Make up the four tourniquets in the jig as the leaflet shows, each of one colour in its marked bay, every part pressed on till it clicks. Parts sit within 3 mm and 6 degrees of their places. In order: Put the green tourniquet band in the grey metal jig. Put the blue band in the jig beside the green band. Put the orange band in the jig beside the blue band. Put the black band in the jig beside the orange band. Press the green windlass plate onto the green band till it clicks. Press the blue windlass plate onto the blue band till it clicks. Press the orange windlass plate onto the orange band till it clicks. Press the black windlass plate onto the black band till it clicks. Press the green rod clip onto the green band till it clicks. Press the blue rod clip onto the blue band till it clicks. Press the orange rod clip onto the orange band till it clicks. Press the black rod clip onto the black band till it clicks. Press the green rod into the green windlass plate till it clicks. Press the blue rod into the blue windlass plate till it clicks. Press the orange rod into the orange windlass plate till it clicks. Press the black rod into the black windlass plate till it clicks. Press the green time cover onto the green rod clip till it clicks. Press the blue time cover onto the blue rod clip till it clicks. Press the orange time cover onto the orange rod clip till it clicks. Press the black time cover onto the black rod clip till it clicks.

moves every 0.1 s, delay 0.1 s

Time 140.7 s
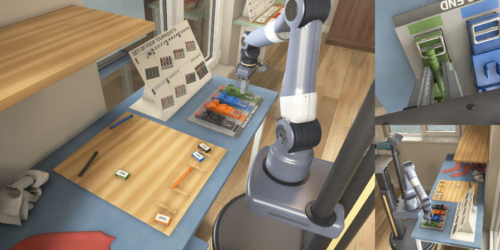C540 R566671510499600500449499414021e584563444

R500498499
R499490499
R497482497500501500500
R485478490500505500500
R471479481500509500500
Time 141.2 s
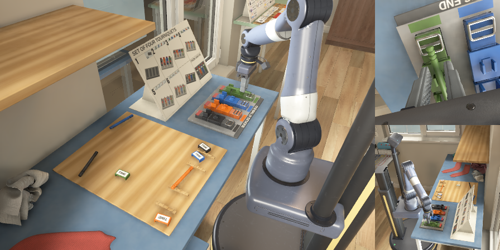C540 R565665509499600500447499415021e584561439

R458487474500513500500
R450498469500516500500
R446502466500519500500
R447503465499522500500
R447503466499523501500
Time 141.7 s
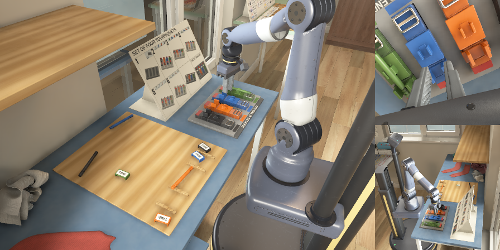C540 R543661496500600501428501431021e581560433

R447503467500524501500
R446502466500525501500
R446502465499526501500
R447502465499526501500
R447501467499526501500
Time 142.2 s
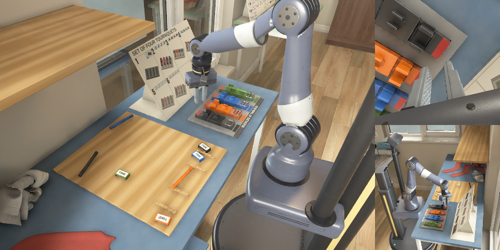C540 R510663476500600500403500475021e568562432

R446502469499526501500
R444503471500526501500
R441503474500526501500
R440503479499525501500
R439503486499524501500
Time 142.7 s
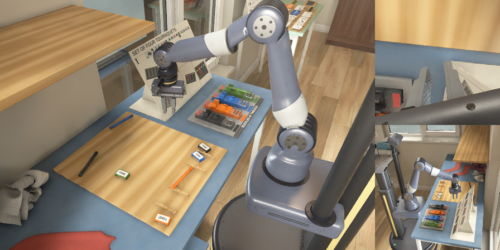C540 R479664461500600501403500523021e548570433

R438502492500523501500
R437502500500521501500
R439503506499519500500
R446504509499516500500
R454505509500512501500
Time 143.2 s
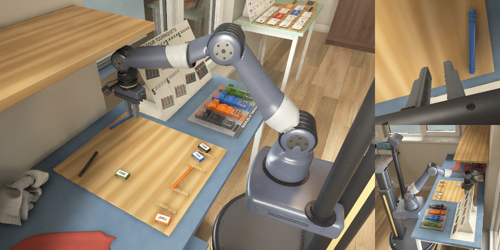C540 R446665460501600500419501559021e523592437

R469508506500507501500
R485511503500504501500
R494507502
hold
hold
